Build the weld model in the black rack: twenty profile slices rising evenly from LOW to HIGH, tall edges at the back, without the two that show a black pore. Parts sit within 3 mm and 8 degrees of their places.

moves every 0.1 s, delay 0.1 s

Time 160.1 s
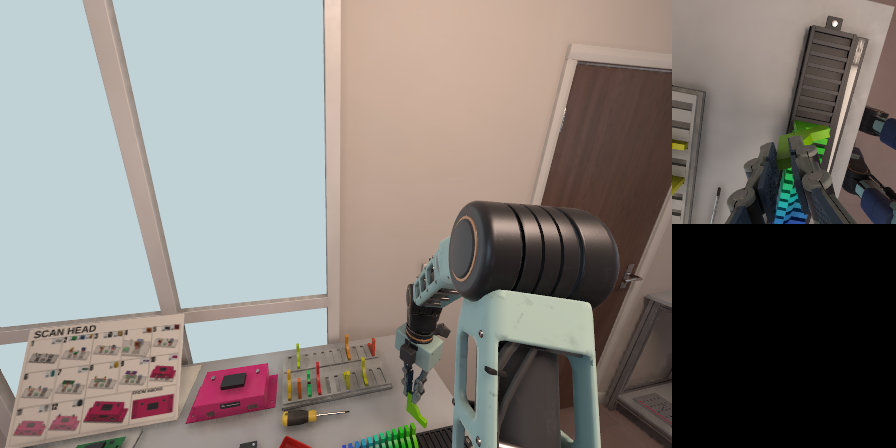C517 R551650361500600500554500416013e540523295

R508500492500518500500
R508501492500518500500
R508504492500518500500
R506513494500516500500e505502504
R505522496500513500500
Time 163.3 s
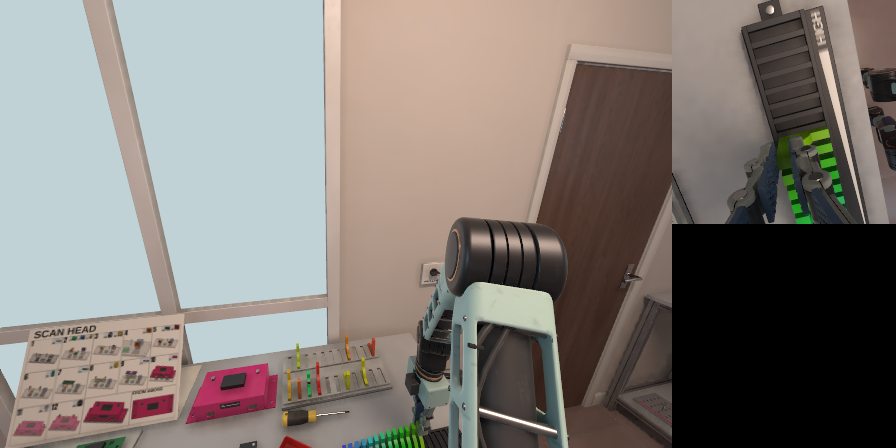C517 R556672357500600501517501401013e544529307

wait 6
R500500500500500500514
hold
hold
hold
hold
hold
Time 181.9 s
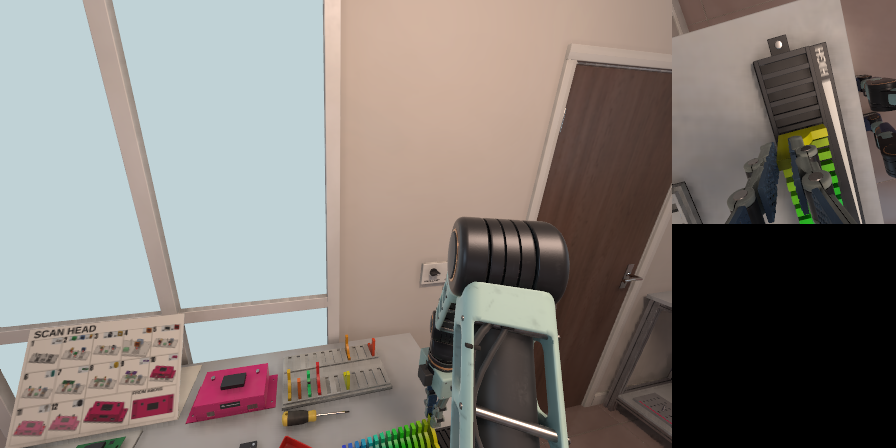C517 R565667358500600500517500401013e544529306

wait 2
R499501499
R499502499
R500502499
R500502500
R500502500
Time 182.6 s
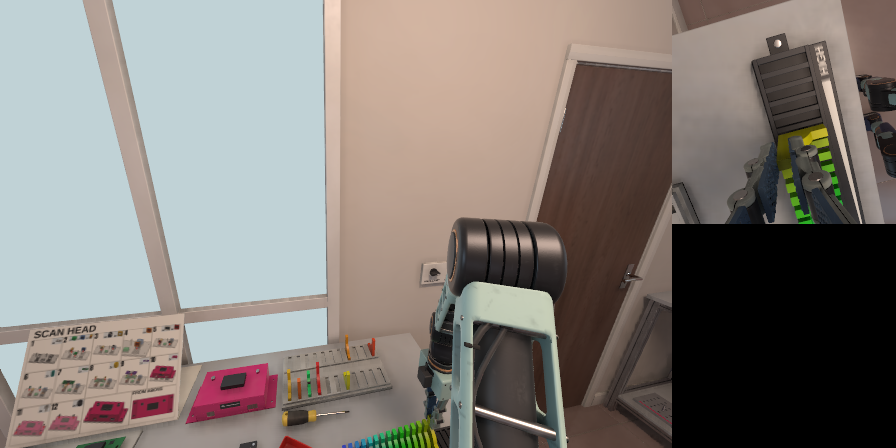C517 R565668358500600500517500401013e544529307

R500502500
R500502500
R500503500
R500503500
R500503500
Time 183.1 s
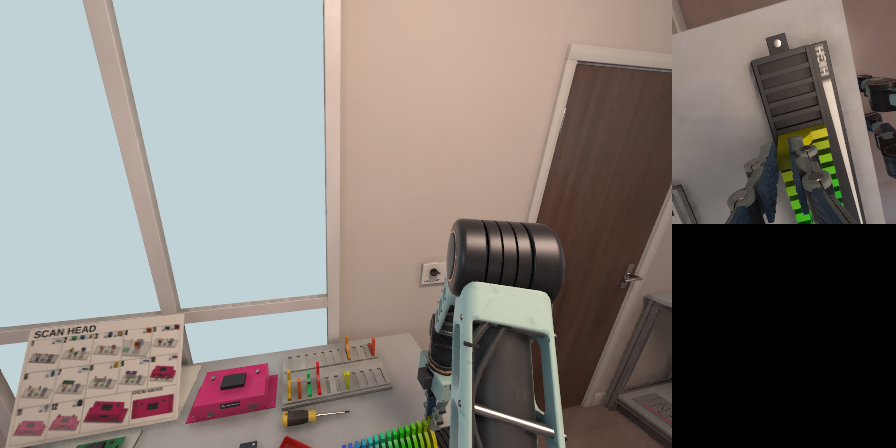C517 R565669358500600500517500401013e545530308

R500502500
R500502500
R500502500
R500502500
hold
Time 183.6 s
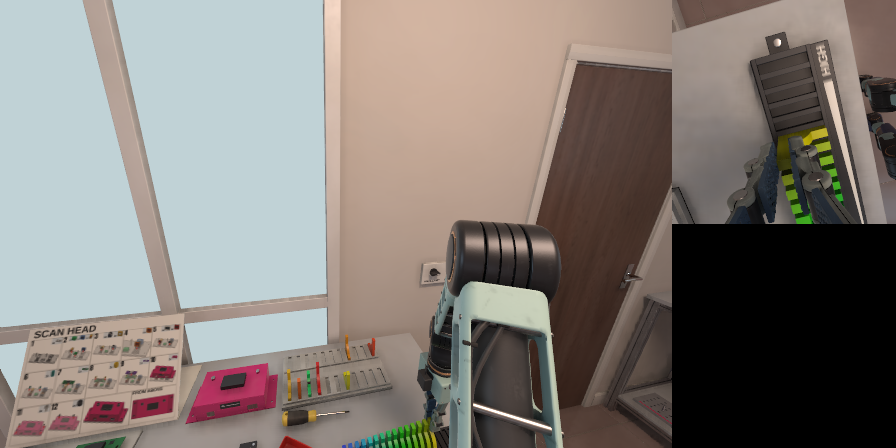C517 R565670358500600500517500401013e545531308

hold
R500501500500500500514
hold
hold
hold
hold
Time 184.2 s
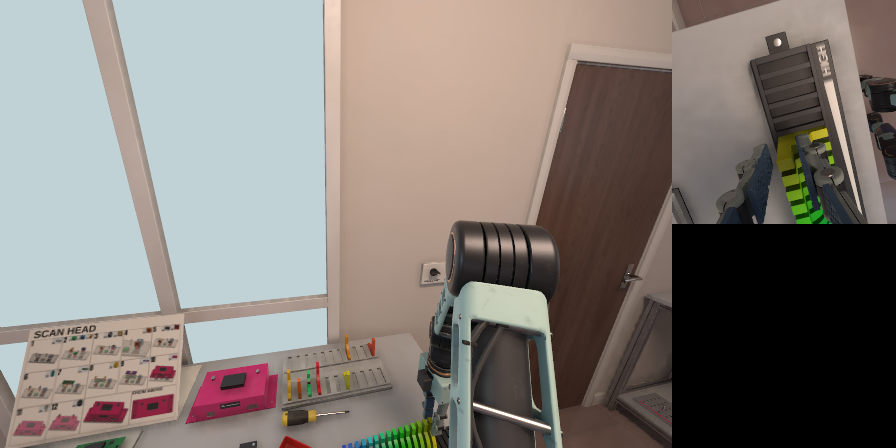C517 R565671358500600500517500401027e545531309

hold
R500495500
R500489499
R499480500
R495474502
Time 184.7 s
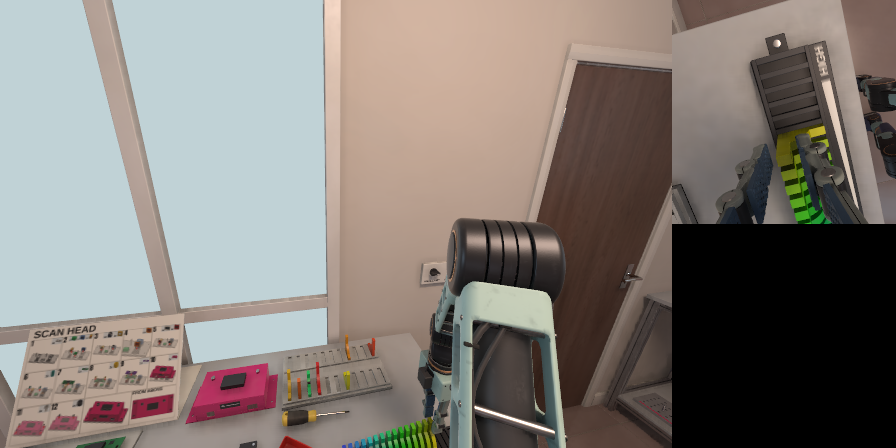C517 R564666358500600500517500401027e544528305

R482477506
R468484511e488494494
R459492516
R456499517
R454501517
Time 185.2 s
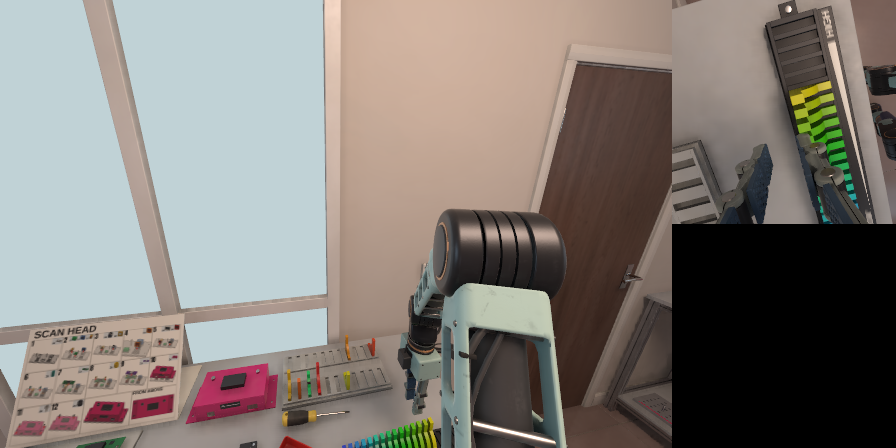C517 R547658364501600500517500401027e536526303

R454499517
R455499516
R456500515
R455501514
R454501514
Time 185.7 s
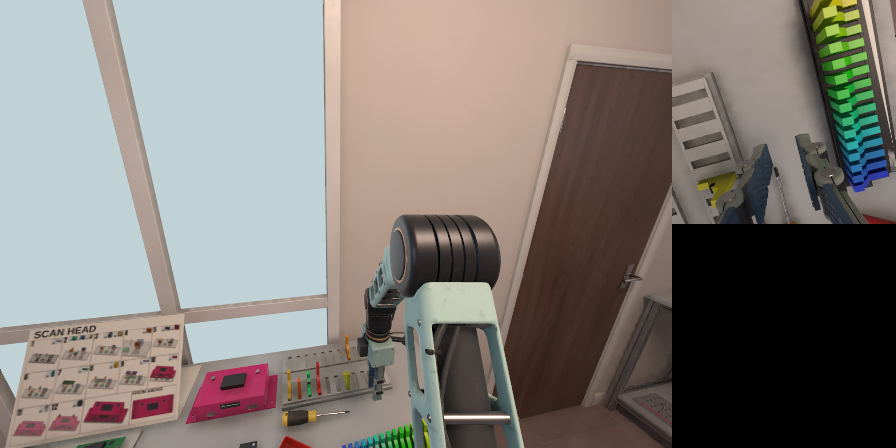C517 R522658373501600499517499401027e526529309

R454501515501499501500
R455501516
R455500517
R454500518
R454500517
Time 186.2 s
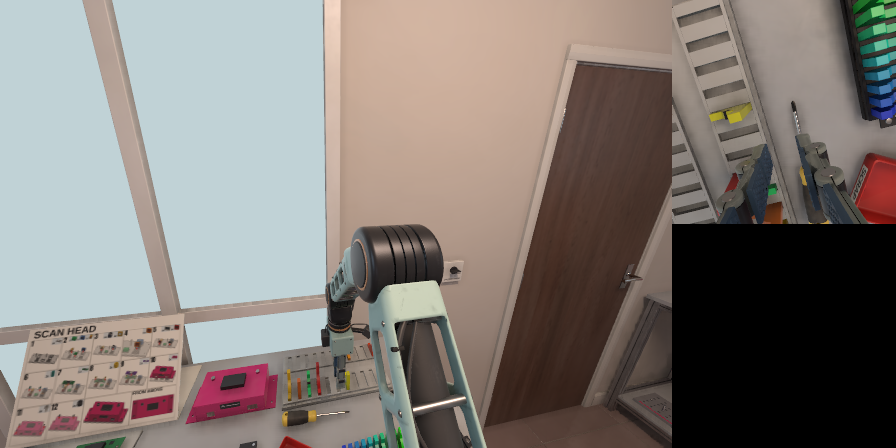C517 R497659382500600500518500402027e515534315

R455500515
R454499515e482516512
R454500516
R454501517
R456504516
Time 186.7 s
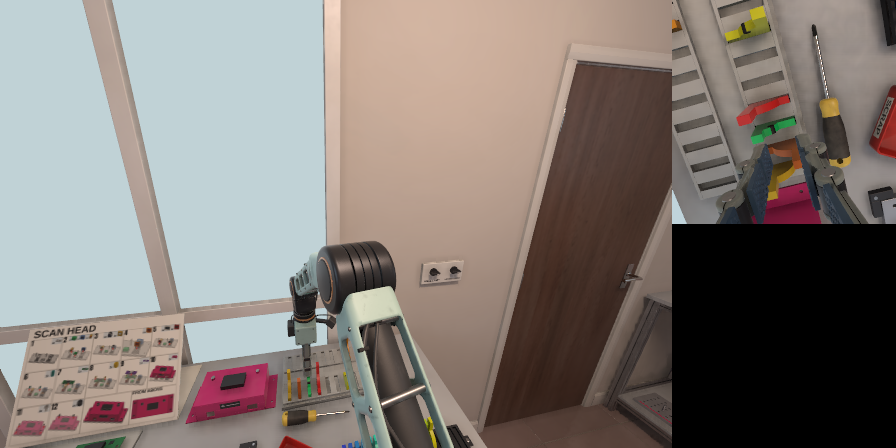C517 R472658391500600500518500402027e504544322

R466513511
R480522506
R491523503
R498517502
R501510500
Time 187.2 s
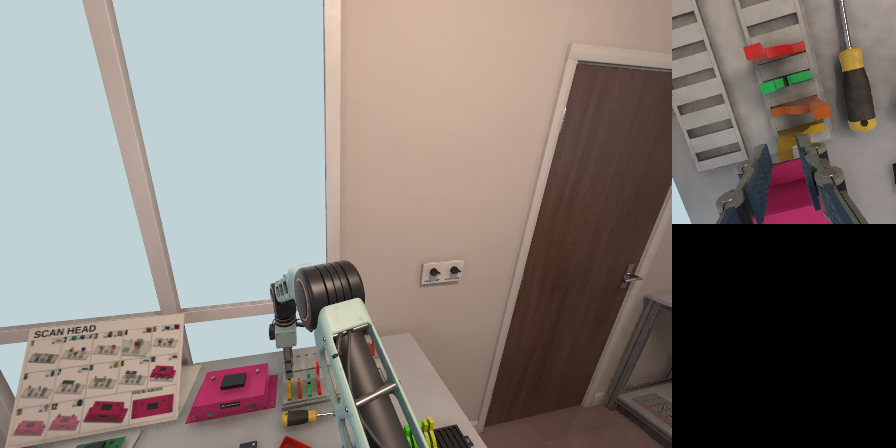C517 R461668395500600500518500402027e497553327

R501506500
R500503500
R500502500
hold
hold
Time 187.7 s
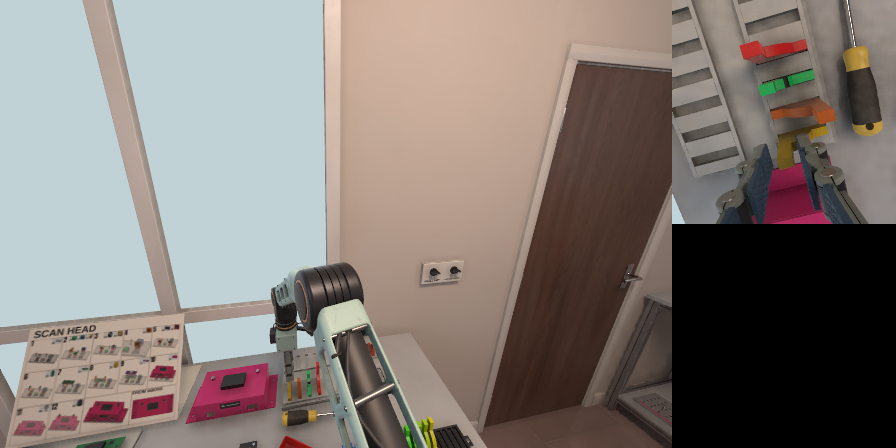C517 R462670395500600500518500402027e497554327

R500500500
hold
R500500500500500500482
hold
hold
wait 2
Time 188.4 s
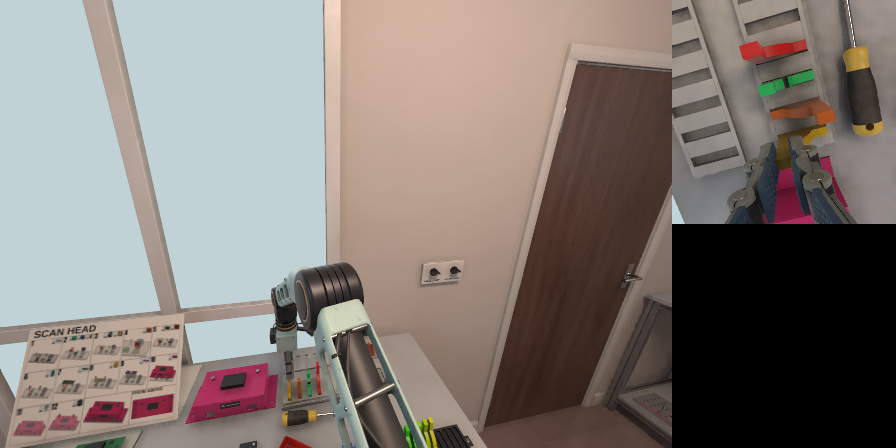C517 R462670395500600500518500402013e497554327

R500500500500500500495
hold
hold
R500495500
R501488500
R501479500
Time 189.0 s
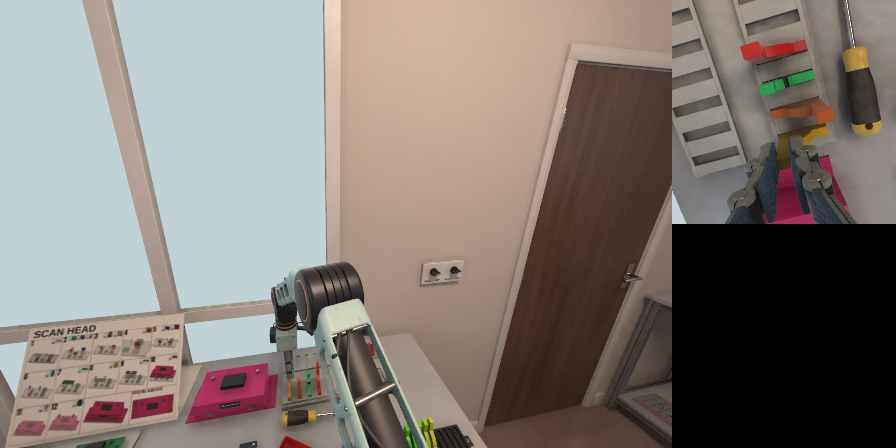C517 R462667395500600500518500402013e497552327

R501472499
R501463498
R503459497
R513462493
R526470490
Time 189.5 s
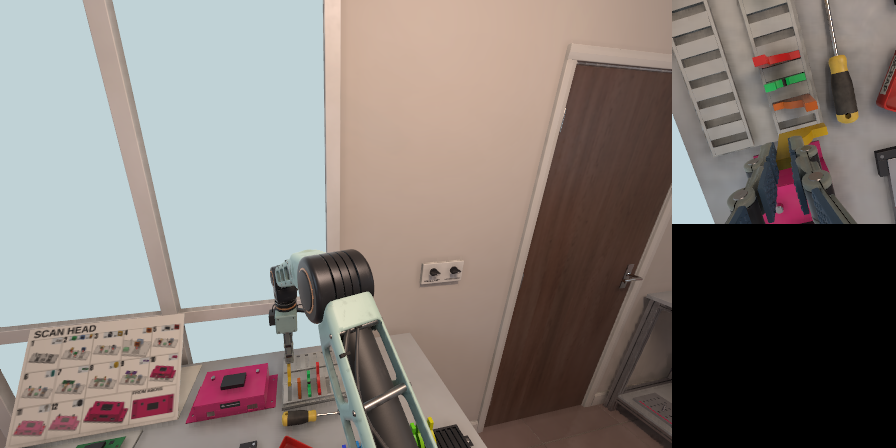C517 R465648393500600501518501402013e501543320

R537482487
R543491486
R544497486e524483488
R545500485
R544501486
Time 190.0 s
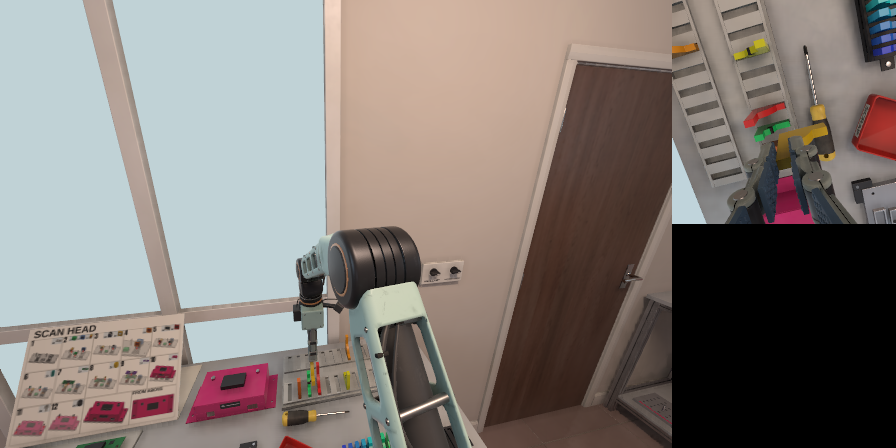C517 R487643385500600500518501402013e513532311

R544500487
R545499487
R545499486
R546500486
R545501487
